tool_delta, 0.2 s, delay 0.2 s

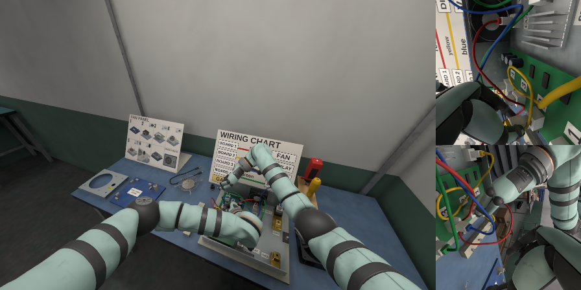R 19 492 427, -60 73 33, -50 -2 -87, 34, tips 12 7 104, 13 71 105, 5 36 62. L 15 569 335, -65 72 25, -39 -2 -92, 4, tips 14 -27 104, 14 -50 105, 5 -38 53. Base. Camera 643, 0 57 82, 100 0 0

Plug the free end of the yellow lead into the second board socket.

R500500500500500500501t500500500i500500500m500500499 L503500503500500500496t502484494i502516494m500500500 B500500500
